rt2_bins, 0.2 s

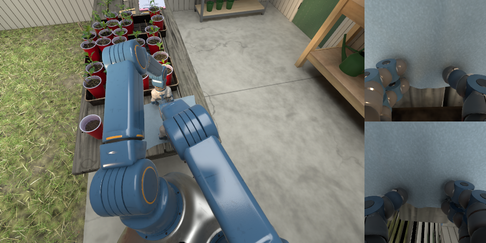R 327 283 773, 0 1 -100, 74 -67 -1, 44, tips 0 -34 116, 15 33 118, -16 33 118. L 482 452 772, 0 0 -100, -74 67 0, 44, tips 0 34 116, 15 -32 117, -15 -33 117. Camera 38 36 1521, 44 28 -85, 54 -84 0

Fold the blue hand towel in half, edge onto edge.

0 126 130 128 128 128 128 179 128 132 128 128 125 128 128 126 128 126 129 128 128 128 128 178 128 125 127 128 130 128 128 130 128
